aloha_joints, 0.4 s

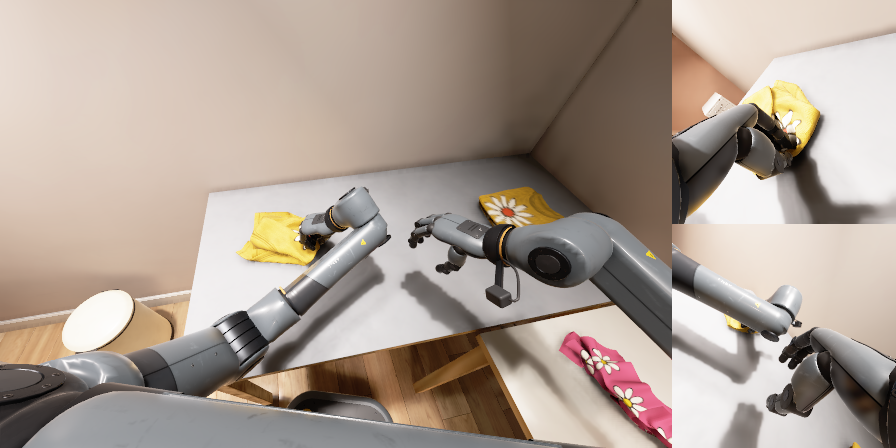R joints -6 65 -1 131 -108 52 173, 422 -152 965, 15 14 -98, 73 66 20, 52, tips 17 12 123, 27 81 125, 6 81 124, -16 82 121. L joints 25 -1 -35 80 -21 -115 111, 538 101 812, 0 -1 -100, -20 -98 1, 0, tips 16 -41 121, 24 -57 124, 6 -59 124, -13 -55 121. Torso joints 658. Base. Camera 126 8 1407, 62 7 -78, 11 -99 0
[0.435, -0.021, -0.614, 1.389, -0.359, -2.011, 1.931, 0.00, 0.016, -0.041, 0.121, 0.024, -0.057, 0.124, 0.006, -0.059, 0.124, -0.013, -0.055, 0.121, -0.102, 1.136, -0.024, 2.288, -1.883, 0.914, 3.011, 0.54, 0.017, 0.012, 0.123, 0.027, 0.081, 0.125, 0.006, 0.081, 0.124, -0.016, 0.082, 0.121, 0.658, 0.000, 0.000, 0.000]

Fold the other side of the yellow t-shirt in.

[0.499, -0.018, -0.711, 1.345, -0.263, -2.004, 1.982, 0.00, 0.018, -0.049, 0.118, 0.024, -0.051, 0.121, 0.006, -0.056, 0.123, -0.013, -0.055, 0.121, -0.103, 1.135, -0.025, 2.288, -1.883, 0.913, 3.011, 0.54, 0.017, 0.012, 0.123, 0.027, 0.081, 0.125, 0.006, 0.080, 0.125, -0.016, 0.081, 0.121, 0.658, 0.000, 0.000, 0.000]
